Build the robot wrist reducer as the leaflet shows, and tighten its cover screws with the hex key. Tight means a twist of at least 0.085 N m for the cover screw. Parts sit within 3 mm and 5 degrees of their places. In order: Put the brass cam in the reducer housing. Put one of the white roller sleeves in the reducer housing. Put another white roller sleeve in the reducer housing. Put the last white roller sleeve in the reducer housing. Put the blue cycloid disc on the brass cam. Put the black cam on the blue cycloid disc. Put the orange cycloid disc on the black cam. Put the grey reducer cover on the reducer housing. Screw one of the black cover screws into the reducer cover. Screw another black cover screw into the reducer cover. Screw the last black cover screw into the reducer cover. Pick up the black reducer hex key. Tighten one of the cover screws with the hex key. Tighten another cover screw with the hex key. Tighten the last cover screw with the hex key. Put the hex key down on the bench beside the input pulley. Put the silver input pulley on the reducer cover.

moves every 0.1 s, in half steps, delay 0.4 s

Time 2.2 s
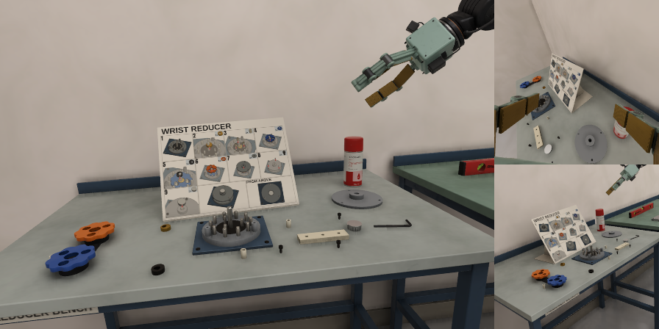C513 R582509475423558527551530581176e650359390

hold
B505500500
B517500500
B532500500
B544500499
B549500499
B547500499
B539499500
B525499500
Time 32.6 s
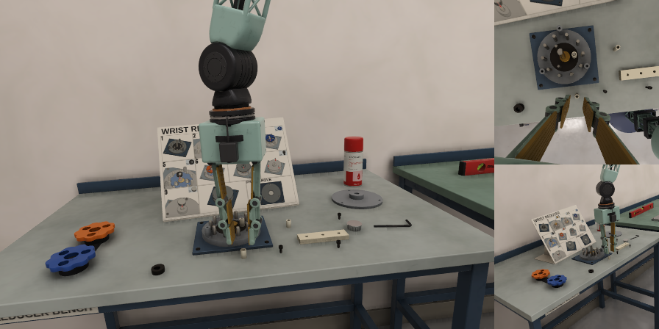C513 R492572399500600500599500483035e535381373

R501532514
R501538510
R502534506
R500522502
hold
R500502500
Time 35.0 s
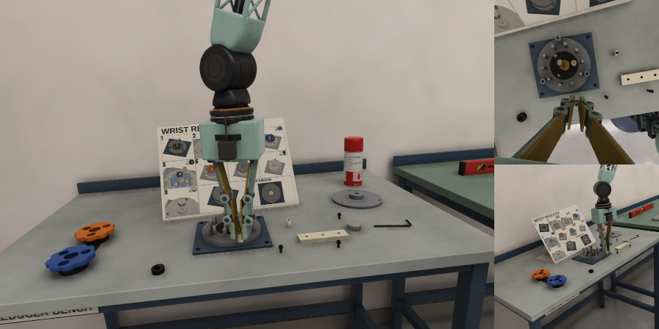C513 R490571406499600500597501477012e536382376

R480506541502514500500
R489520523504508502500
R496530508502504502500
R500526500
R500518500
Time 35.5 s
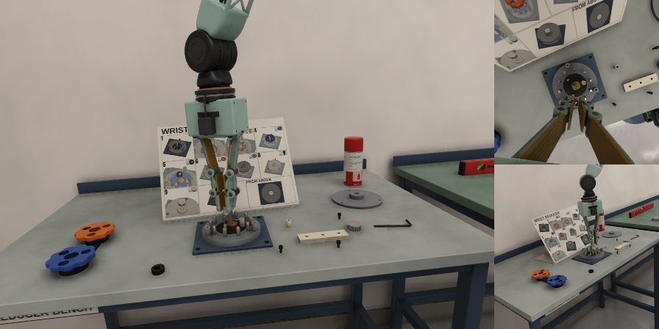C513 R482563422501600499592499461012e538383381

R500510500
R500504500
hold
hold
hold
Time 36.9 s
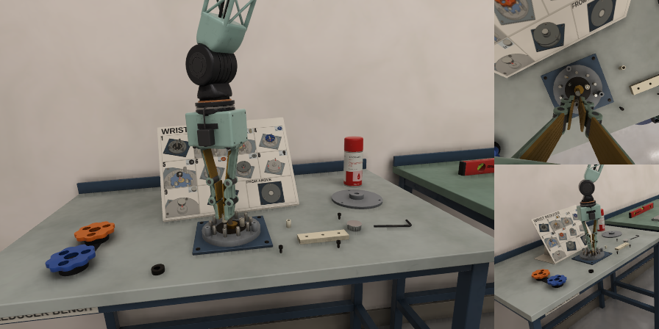C513 R481569424500600500591500458012e535387384

R500508500
R500510500
R500512500
R500512500
R500512500
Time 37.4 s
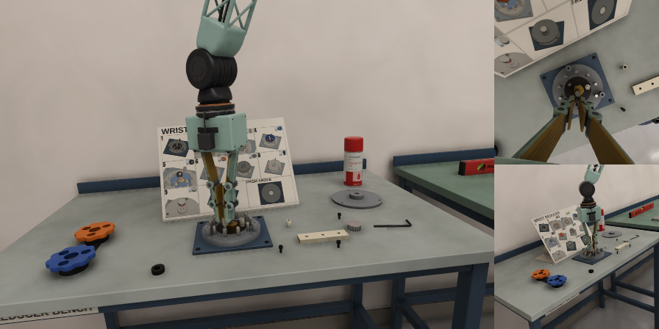C513 R481571423500600500591500458012e534388385

R500510500
R500512500
R500508500502500500510
R500504500502500500508
R500500500500500500500
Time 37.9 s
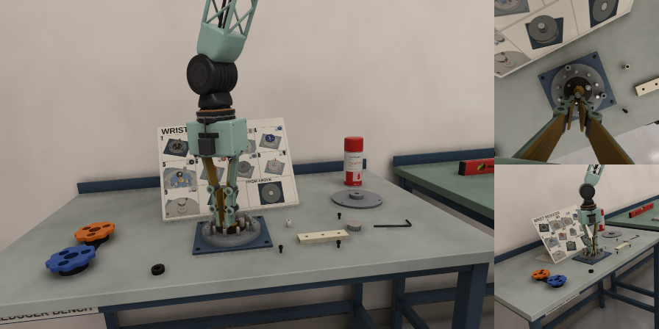C513 R481574423500600500591500458012e532390386

hold
hold
hold
R500488500
R500472500
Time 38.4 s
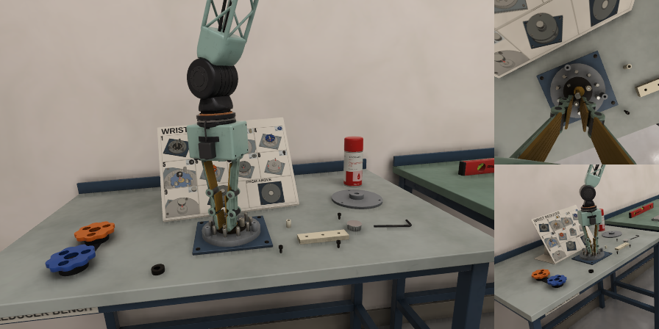C513 R481576424500600500591500458020e531391386

R500450500
R500440500
R508444500500498500500
R520460503500494500515
R545480511498490498500
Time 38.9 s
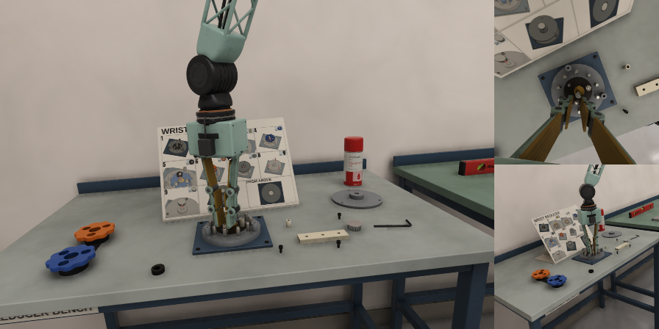C513 R481573424500600500591500458020e533389386

R571494516498486498500
R597512520500484500500
R609522520500482500500
R605530522500482498500
R591534519500484496500
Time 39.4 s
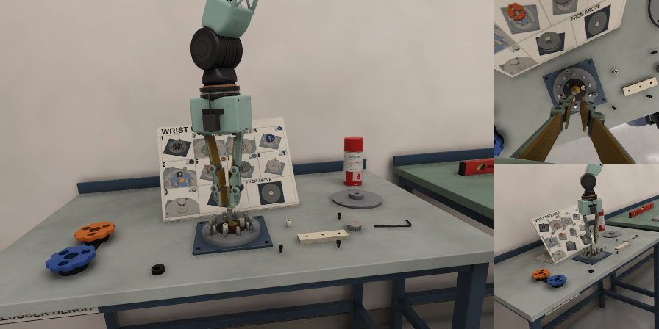C513 R486561424500600500592501462020e542381382

R571536514500486496500
R555532511500488496500
R536522508
R520514503
R510506501502498498500
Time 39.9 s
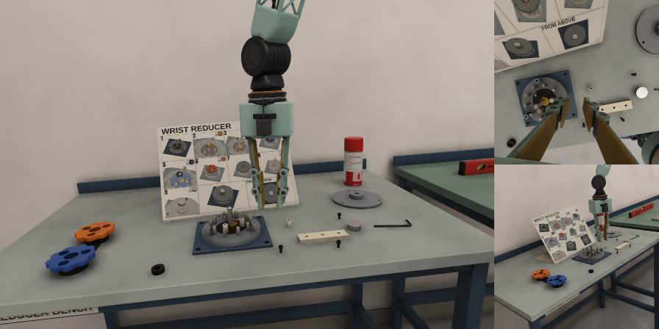C513 R512567430498600500597502477035e553379390

hold
R500500500500500498500
hold
hold
hold
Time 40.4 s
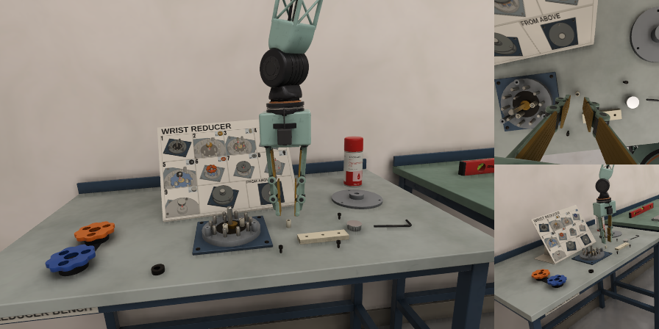C513 R521572432499600500599501483035e555381395

hold
R502508506500500500490
R501518512
R501532514
R501538512
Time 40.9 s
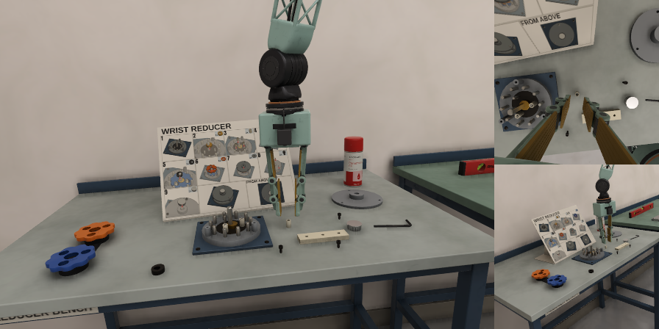C513 R521572432500600500599500483035e555381395

R502534508
R500520502
R500508498
hold
hold
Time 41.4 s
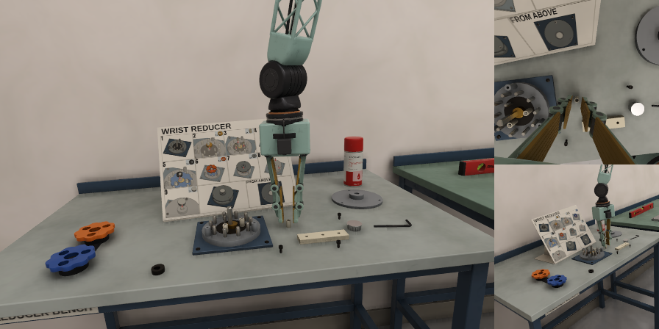C513 R522580435500600499599500483025e552386400

R500500500500500500475
R500500500
hold
hold
hold
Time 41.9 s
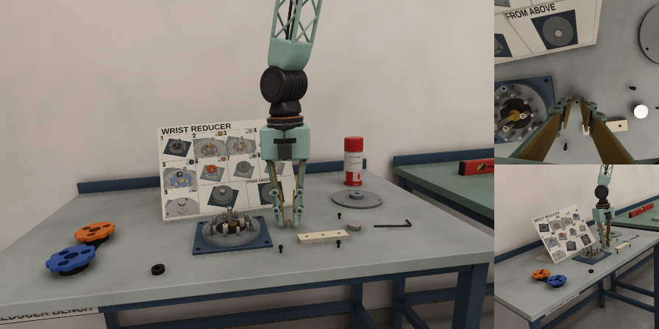C513 R522581435500600500599500483025e551387402

hold
R500488500
R496474500500496500500
R482458499500484500500
R460448500500470500500
R436446500500460498500
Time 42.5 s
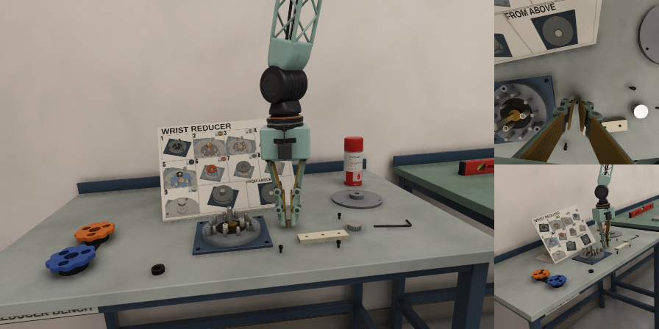C513 R522581435500600500599500483012e551387402

R414452501500456500500
R402462502500456500500
R398468502498454502500
R402478500498456502500
R410486501500460504500
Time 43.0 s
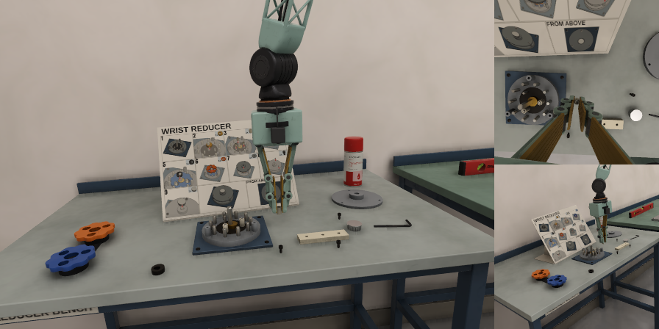C513 R514570435500600500600500504012e552382394

R426498500500464504500
R446508501500470504500
R470520502500480504500
R488530501500490504500
R496532502
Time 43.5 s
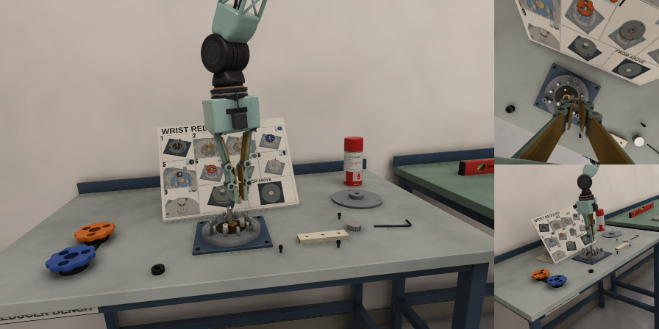C513 R488562435502600500590498543012e542384388

R500522500
R500510500502500502500
hold
hold
hold
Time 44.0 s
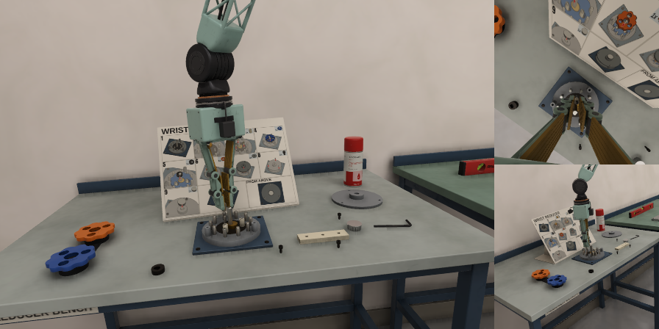C513 R480568435501600499582500558012e536390390

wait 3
R500502500
R502504500
R502506500
R500506500
R500508500
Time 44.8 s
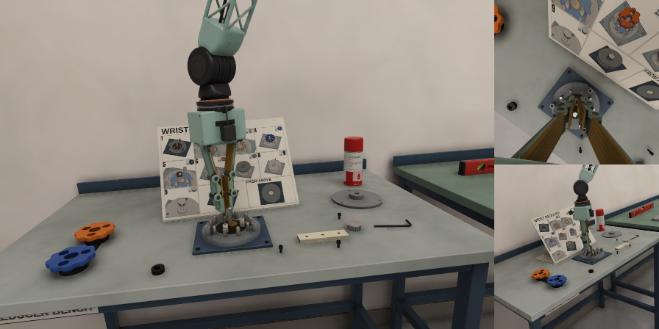C513 R480569435500600500582500558012e535390390

R500508500
R500508500
R500508500
R500510500
R500512500
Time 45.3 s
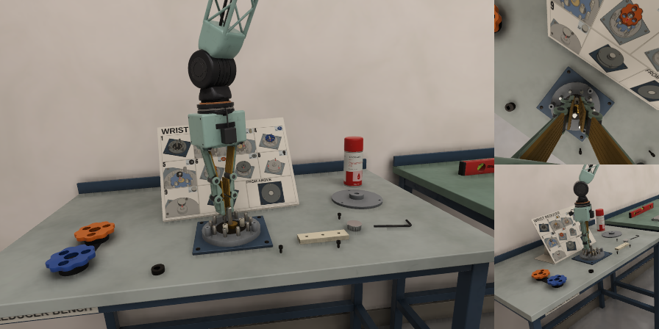C513 R480571435500600500582500558012e535391391

R500512500
R500510500
R500510500
R500510500
R500508500500500500510
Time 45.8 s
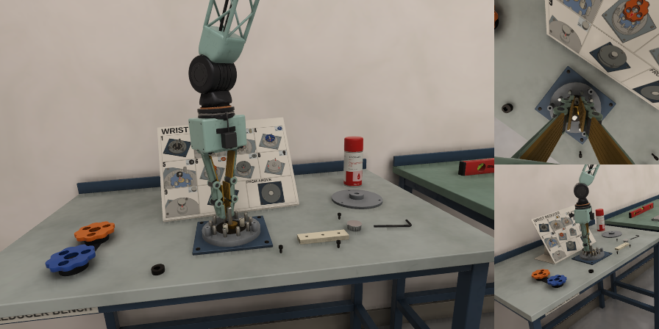C513 R480573435500600500582500558012e534392392

R500504500500500500508
hold
hold
hold
hold
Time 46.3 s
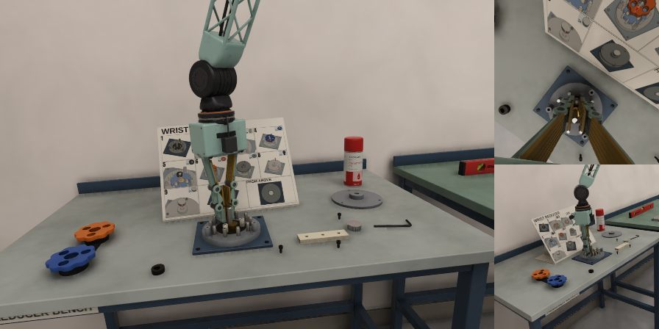C513 R480576435500600500582500558012e532394393

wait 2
R500486500
R500470500
R500448500
R498436498
R490438493
R475450488498502498540
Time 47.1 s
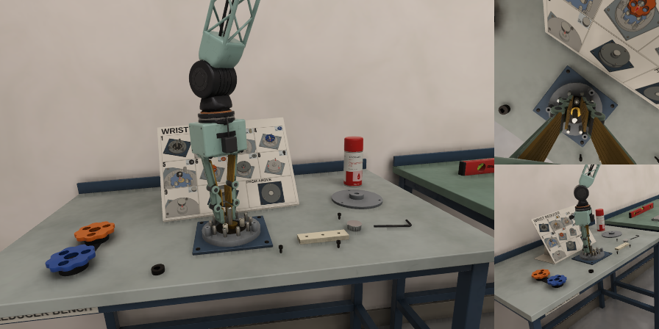C513 R480575435500600500582500558020e533394392

R443466477498502498540
R414476463500502500540
R395488452500504500540
R385496449500504500540
R379506449500502500540
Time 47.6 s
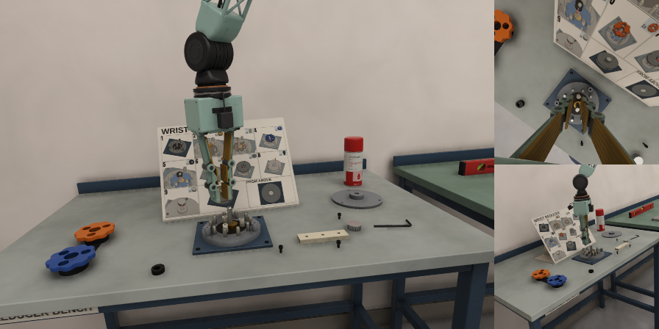C513 R478560434500600500582500557020e538386386

R379510447500502502540
R381514447500502504533
R381516447500502504500
R381522447498504504500
R381528449
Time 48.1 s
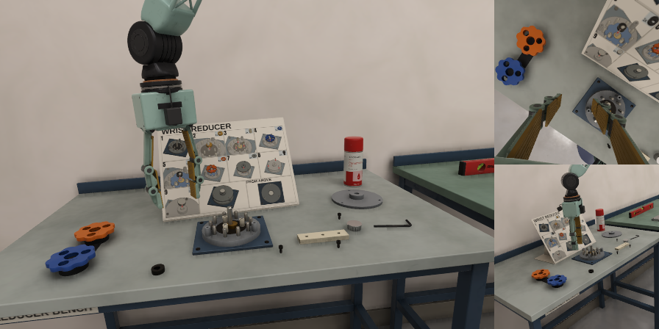C513 R450556421501600501584498555088e524392377

R391532453500502506500
R404532458500502506500
R422530465500502506500
R439526474500502506500
R459518482
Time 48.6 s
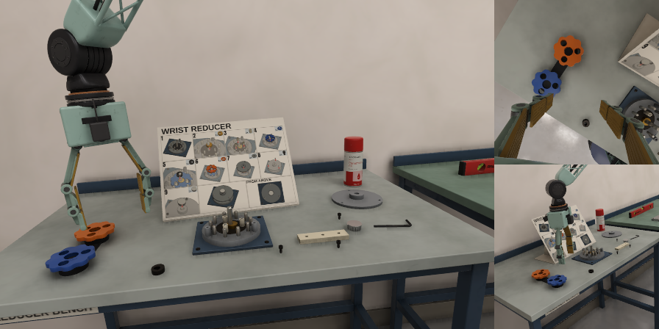C513 R418561407503600500585498552120e504409369

R477510491
R490504497
hold
hold
hold
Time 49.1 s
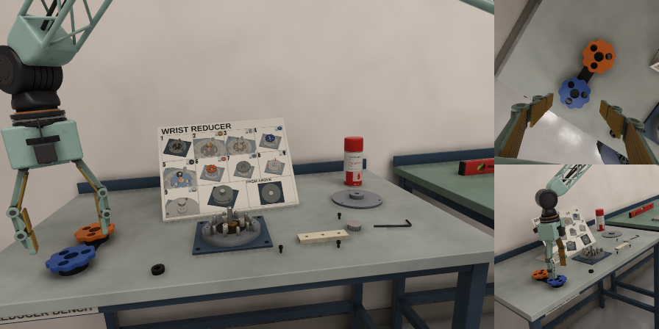C513 R398568398502600500586498550120e492423365

hold
hold
hold
R498510506500500500492
R495520510
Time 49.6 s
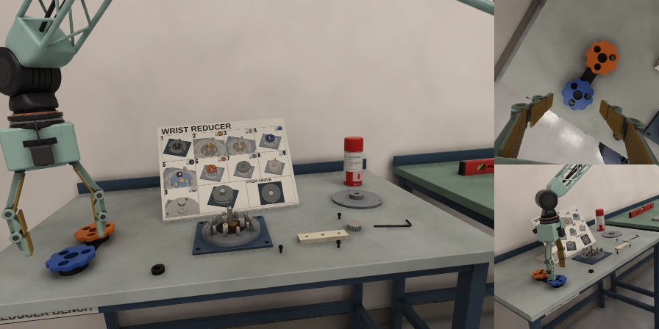C513 R397568397500600500586500550120e492423365

R493534512
R493538512
R496532508
R500522502
hold
R500502500
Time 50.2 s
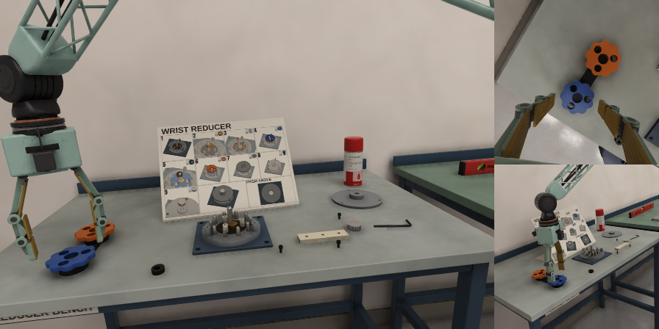C513 R396573399500600500586500550112e491426366

hold
R500500500500500500460
R500498500500500500460
R500500500500500500460
R500500500500500500460
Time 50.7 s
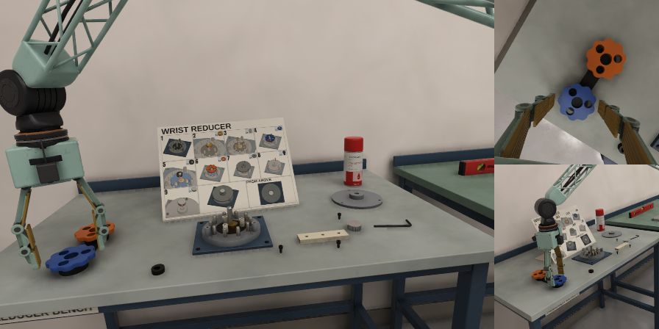C513 R396578400500600500586500550112e489429367

R500500500500500500460
R500500500500500500490
R500500500500500500490
R500500500500500500490
hold
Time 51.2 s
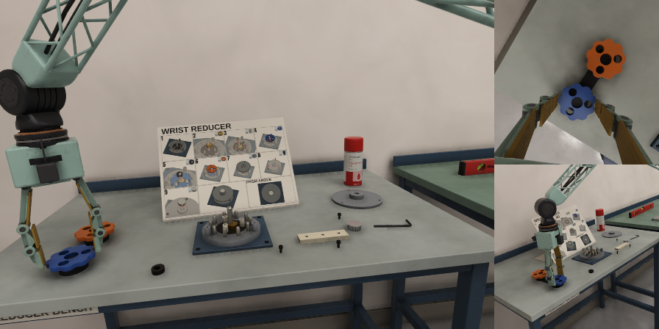C513 R396577400500600500586500550096e489429367

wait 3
R500488500
R504474500
R520456505500504500500
R541442514500510500500
R569440524500514500500
R588446529498514500500
R600458532498514498500
R606464534498514496500
R608470536500514494500
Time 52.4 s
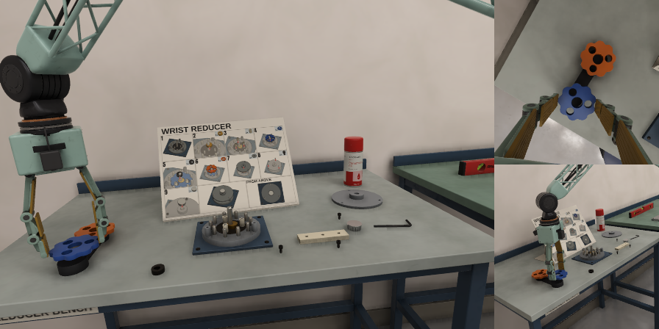C513 R400570402500600500588500547096e494421367

R608476536498512494500
R610480537498512494500
R610482537498512494500
R610486535500514496500
R610490537500514496500
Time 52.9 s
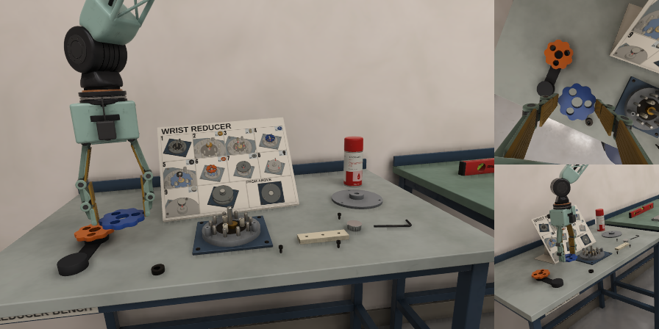C513 R427559410497600501594502535096e512400371

R610494537500514494500
R608496536498512494500
R598502534500512496500
R586508529500514496500
R565518522500512496500
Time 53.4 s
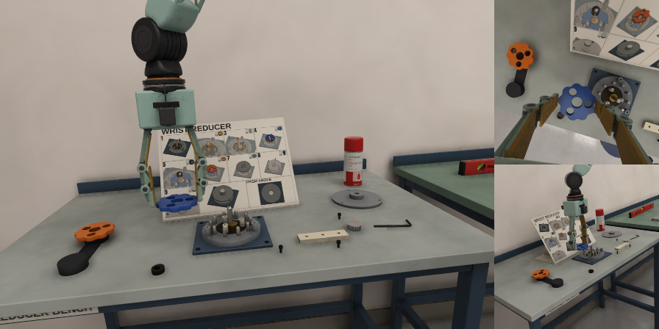C513 R456555420497600500597502523096e530387377

R545524515500508494500
R524524507500504496500
R506518502
R500508500
hold
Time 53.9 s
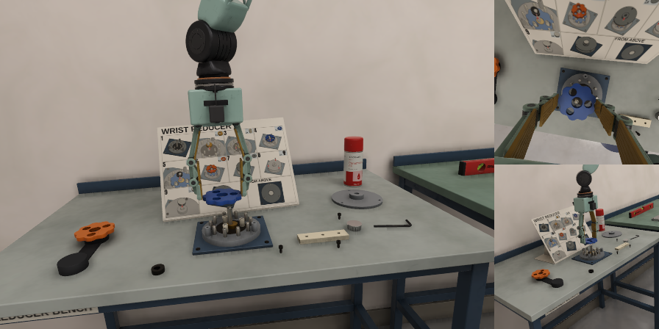C513 R481557429498600500599502511096e542382383

hold
hold
hold
hold
hold
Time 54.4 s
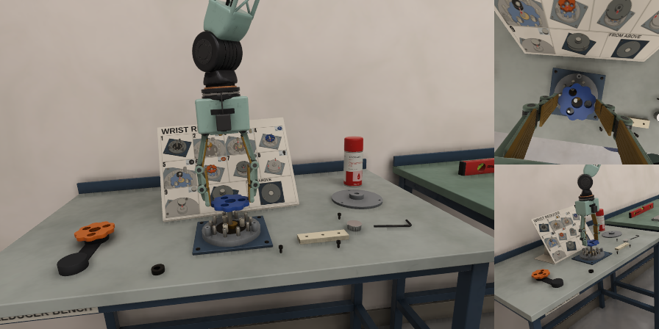C513 R484562430500600500600500510096e541383385

R500500500
R498502500
R498504500
R500504500
R500504500
R500504500
R500504500
R500506500
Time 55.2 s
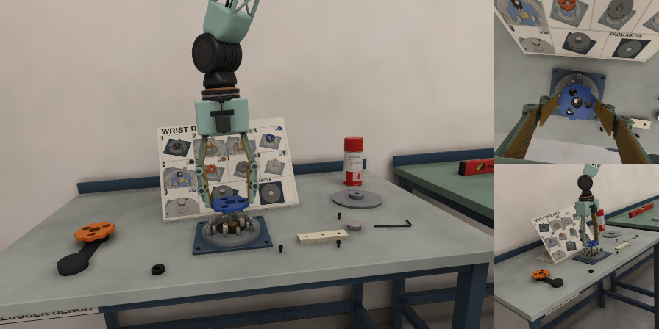C513 R484563430500600500600500510096e540384385

R500508500
R500508500
R500506500
R500506500
R502508500
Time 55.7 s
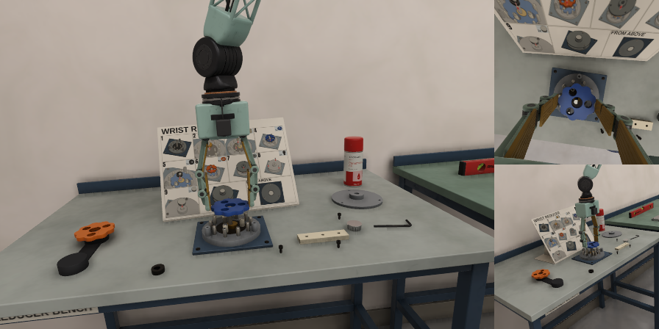C513 R484565430500600500600500510096e539385386

R502508500
R500508500
R500508498
R500508500
R500508500
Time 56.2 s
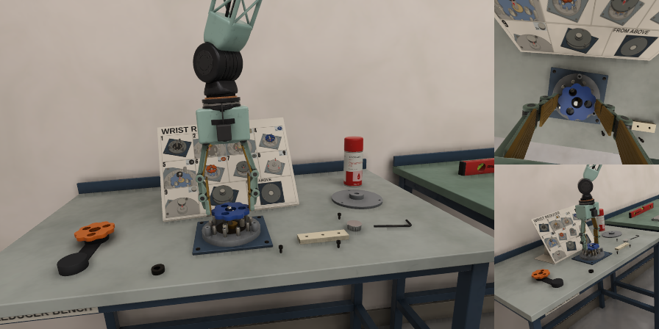C513 R484568430500600500600500510096e538387387

R500508500
R500508500
R500506500
R500506500
R500506498500500500510
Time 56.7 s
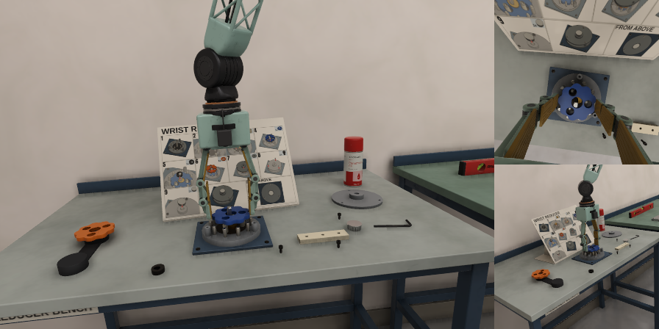C513 R484571430500600500600500510096e536388388

R500504500500500500509
hold
hold
hold
hold
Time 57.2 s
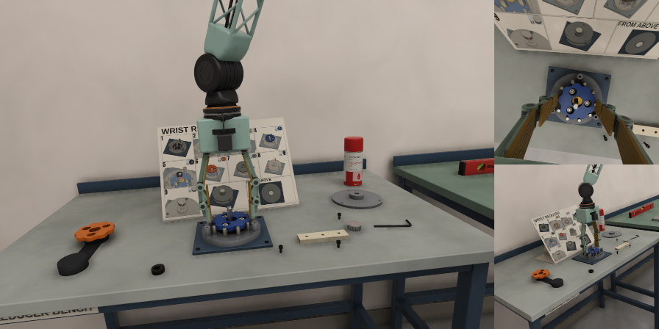C513 R484573429500600500600500510104e535390389

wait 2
R500488500
R500472500
R500454498500502500500
R500446498500504500460
R494454494500514500460
R485470485500528498460
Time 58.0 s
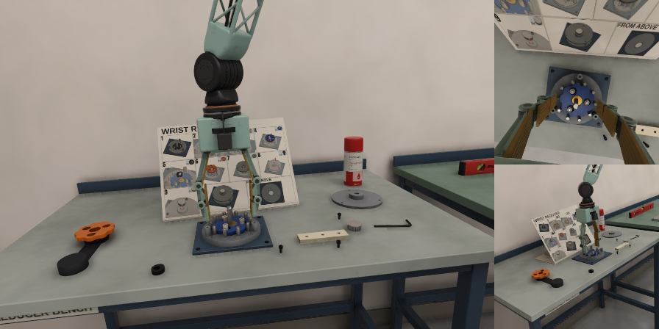C513 R484571430500600500600500510105e536389389

R470486472500542498460
R456494461498552500472
R449500453498556500500
R445508449500556500500
R443514445500556500500
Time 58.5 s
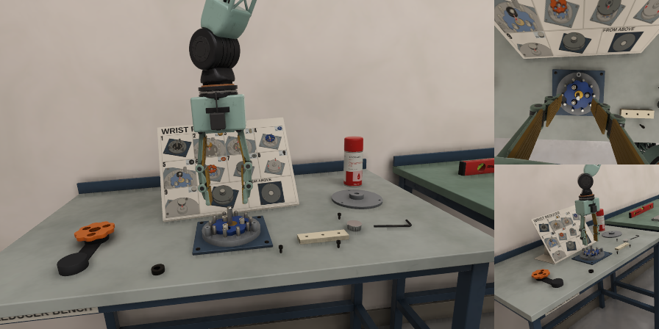C513 R482560427500600501600500494071e540383383

R443516447500556502500
R443520447498558502500
R443522445498558502500
R445528447500558502500
R447530451500556502500
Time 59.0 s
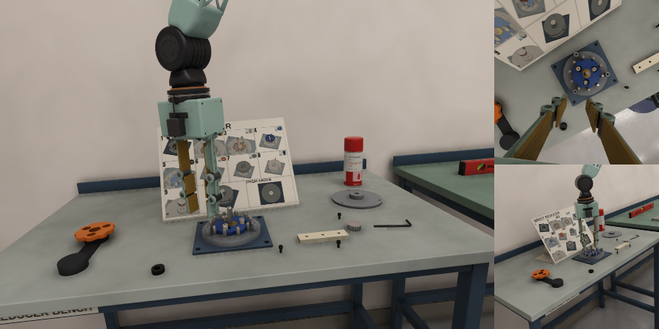C513 R467562414501600501583500444050e532385376

R455528455500554504500
R460528462498550504500
R470524470498542504500
R475520479498532502500
R483514485500520502500
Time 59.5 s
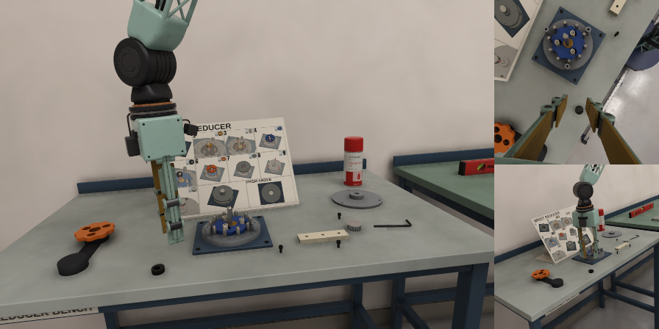C513 R453569399501600501541500409050e520392368

R489508489500510502500
R494504494
hold
hold
hold
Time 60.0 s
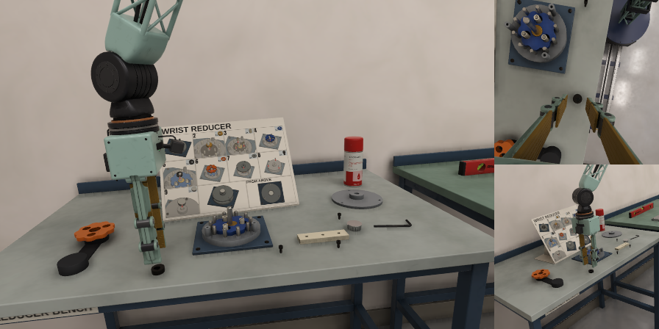C513 R446574393501600501511501401050e513397365

hold
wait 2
R506508500500500500490
R512518503500498500500
R514532503
R514540501500496500500
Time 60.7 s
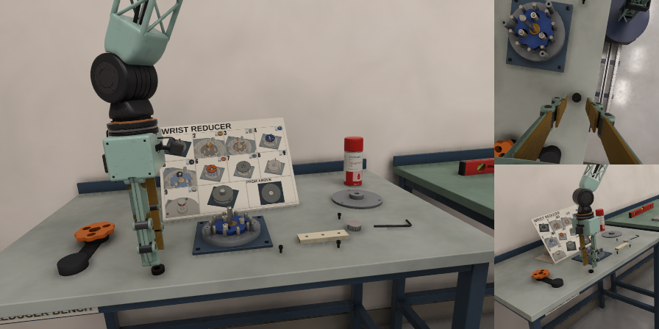C513 R445574392500600500511500401050e513397364

R508536500
R502522500
hold
R500502500
hold
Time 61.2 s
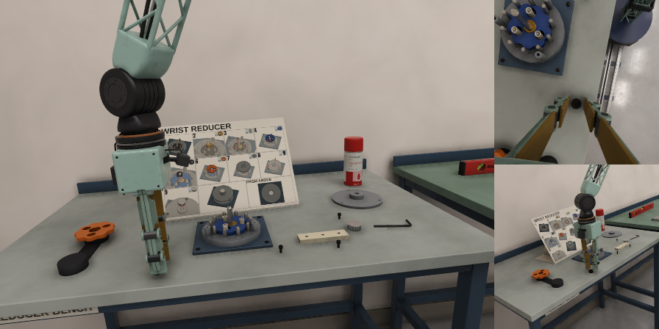C513 R448582392500600500513500401040e511400366

R500500500500500500460
hold
hold
hold
hold
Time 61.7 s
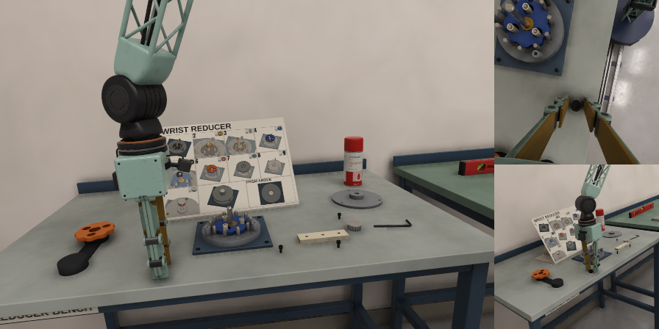C513 R448584393500600500513500401040e509401367

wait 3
R500490500
R502478502500496500500
R506466506500480500500
R511462513500464500500
R519460521500450500500
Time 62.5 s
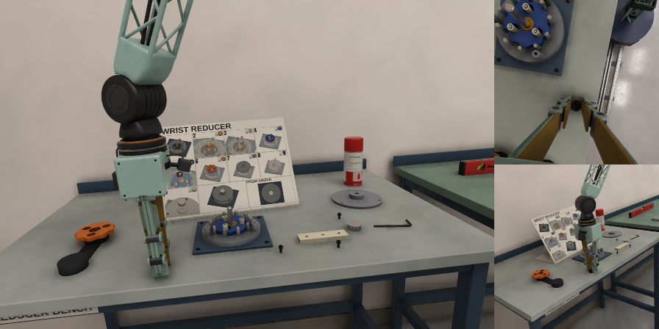C513 R448584393500600500513500401027e509401367

R526462530498442500500
R532462536498440498500
R536466540500440498500
R538468542502442498500
R537472544502442498500
